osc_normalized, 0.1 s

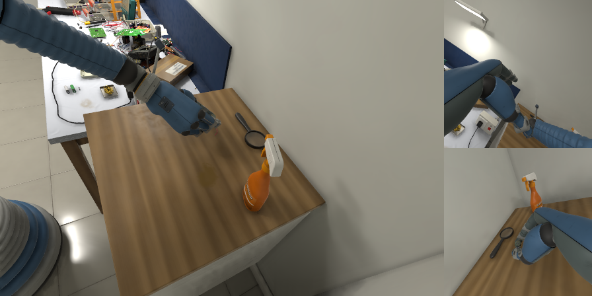R 1033 -229 58, 77 8 -63, 11 -99 0, 3, tips 27 54 197, 30 95 199, 11 72 102, -19 69 90. L 638 56 380, 68 -62 -38, -72 -65 -23, 154, tips 26 17 196, 37 -167 199, 7 -168 200, -22 -169 194. Camera 719 -730 591, 40 52 -75, 88 -45 15

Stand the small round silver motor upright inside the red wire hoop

[0.002, -0.008, -0.025, 0.000, 0.000, 0.000, 1.00, 0.000, 0.000, 0.000, 0.000, 0.000, 0.000, 0.000, 0.000, 0.000, 0.000, 0.000, 0.000, 0.000, 0.000, 0.000, 0.000, 0.000, 0.000, -1.00, 0.000, 0.000, 0.000, 0.000, 0.000, 0.000, 0.000, 0.000, 0.000, 0.000, 0.000, 0.000]
